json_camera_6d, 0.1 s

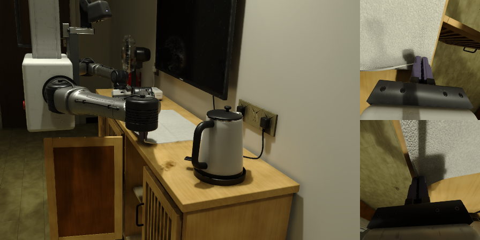R -153 69 1391, -3 96 29, 93 -9 37, 3. L -304 -58 1782, 10 99 -3, -92 8 -37, 3. Base. Camera 1285, 5 -96 -28
{"right": {"position": [-0.153, 0.069, 1.391], "rotation": [-0.376, -0.280, 0.883, 0.926, -0.086, 0.367], "gripper": 0.003}, "left": {"position": [-0.304, -0.058, 1.782], "rotation": [0.369, -0.065, -0.927, -0.924, 0.084, -0.373], "gripper": 0.003}, "base": [0.000, 0.000, 0.000]}

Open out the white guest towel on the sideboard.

{"right": {"position": [-0.160, 0.077, 1.389], "rotation": [-0.376, -0.280, 0.883, 0.925, -0.062, 0.374], "gripper": 0.002}, "left": {"position": [-0.311, -0.051, 1.782], "rotation": [0.372, -0.064, -0.926, -0.924, 0.067, -0.376], "gripper": 0.001}, "base": [0.000, 0.000, 0.000]}
